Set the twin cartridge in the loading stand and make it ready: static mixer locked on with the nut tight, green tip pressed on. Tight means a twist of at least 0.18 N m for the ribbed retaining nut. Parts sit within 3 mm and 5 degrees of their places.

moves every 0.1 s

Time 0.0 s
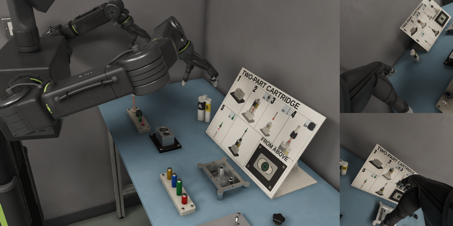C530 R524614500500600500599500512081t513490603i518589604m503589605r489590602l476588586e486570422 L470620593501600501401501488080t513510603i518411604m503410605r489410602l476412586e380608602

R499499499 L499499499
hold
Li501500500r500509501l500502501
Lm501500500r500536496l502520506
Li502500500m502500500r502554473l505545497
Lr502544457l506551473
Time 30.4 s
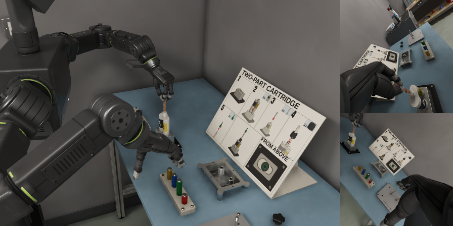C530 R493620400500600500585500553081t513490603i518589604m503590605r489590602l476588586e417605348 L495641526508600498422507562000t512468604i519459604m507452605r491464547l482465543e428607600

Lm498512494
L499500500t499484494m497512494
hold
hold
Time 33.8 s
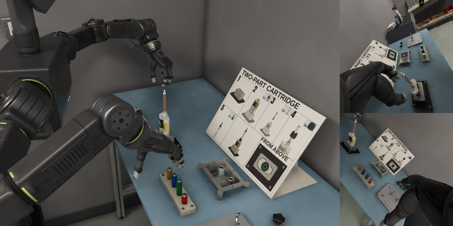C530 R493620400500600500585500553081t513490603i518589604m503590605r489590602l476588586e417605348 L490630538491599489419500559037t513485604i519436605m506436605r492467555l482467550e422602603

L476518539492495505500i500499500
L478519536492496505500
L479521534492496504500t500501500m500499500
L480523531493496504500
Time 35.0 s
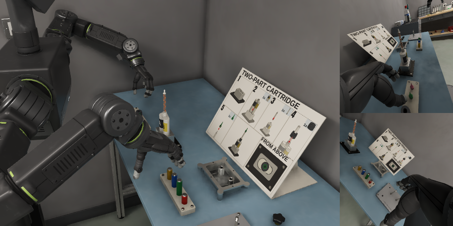C530 R493620401500600500585500553081t513490603i518589604m503590605r489590602l476588586e417605348 L470658567480591463413501549041t512488604i520434605m506433605r492467555l482467550e391594605

L491529513497498502500t500501500i500499500
L492528511498499501500
L493527508498499501500t500501500m500499500
L494524506
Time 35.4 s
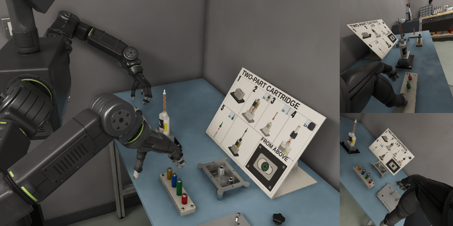C530 R493620401500600500585500553081t513490603i518589604m503590605r489590602l476588586e417605348 L467668571479589460412501547043t512488604i520433605m506433605r492467555l482467550e392595605

L495521505499499501500t500501500i500499500
L496514503
hold
L498501500500500500500
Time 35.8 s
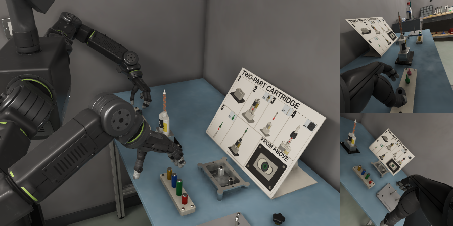C530 R493620401500600500585500553081t513490603i518589604m503590605r489590602l476588586e417605348 L467672572479589459412501547044t512489604i520432605m506432605r492467555l482467550e394597605

L499499500
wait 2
L499503500
L499506500
L499510500
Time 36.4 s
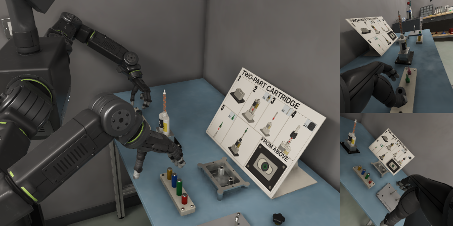C530 R493620401500600500585500553081t513490603i518589604m503590605r489590602l476588586e417605348 L467673572479589459412500547044t512489604i520432605m506432605r492467555l482467550e394597605

L499512499
L499513499
L499513499t501499500
L499512500t501495500i500502500m500502500
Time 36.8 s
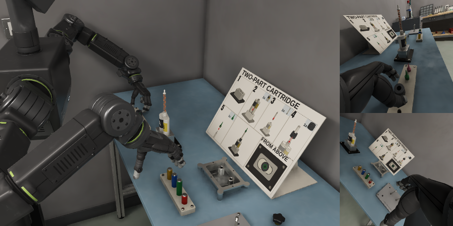C530 R493620401500600500585500553081t513490603i518589604m503590605r489590602l476588586e417605348 L467677572479589459412500547044t512489604i520432605m506432605r492467555l482467550e396599605

L499510500t500499500
L499506500t500495500i500503500m500503500
L499503500t500501500i501500500m499500500
Lm500499500
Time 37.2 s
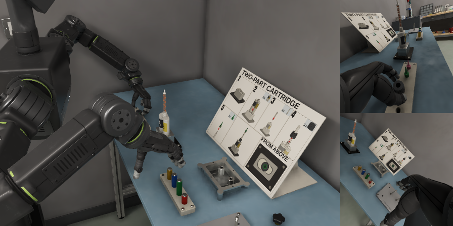C530 R493620401500600500585500553081t513490603i518589604m503590605r489590602l476588586e417605348 L467681572479589459412500547038t513485604i520435605m506435605r492467555l482467550e397600605

Lt500499500i500503500m500503500
Lt500496500i500505500m500505500
Lm500505500
Lt500496500i500505500m500505500
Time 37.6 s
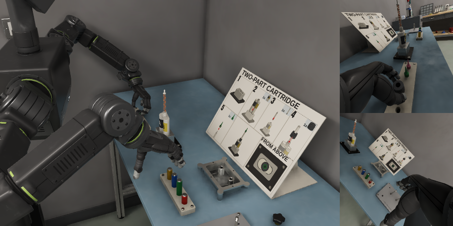C530 R493620401500600500585500553081t513490603i518589604m503590605r489590602l476588586e417605348 L467681572479589459412500547032t513483604i520438605m505438605r492467555l482467550e397601605

Lt500496500i500505500m500505500
Li500505500m500505500
Lt500496500i500505500m500505500
Lt500496500i500505500m500505500
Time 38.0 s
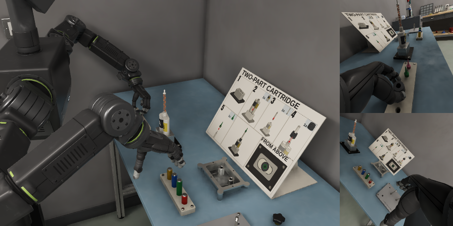C530 R493620401500600500585500553081t513490603i518589604m503590605r489590602l476588586e417605348 L467681572479589459412500547024t513480604i520444605m505443605r492467555l482467550e397600605

Lt500501500i500505500m500500499
Li500505500m500499500
Lt500492498i499502499m500504498
Lt501484496i499504498m500508498r500500498l500500498
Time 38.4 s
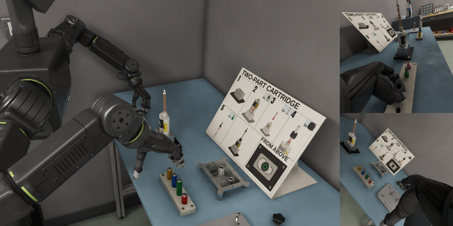C530 R493620401500600500585500553081t513490603i518589604m503590605r489590602l476588586e417605348 L467681572479589459412500547022t513481604i520448606m505444605r492467555l482467550e397600605

Lt501487497i499502498m500506498
Lt501487497i499505498m500506498r500500497l501500498
Lt501487497m499507498l501500498
Li499506499r500500498
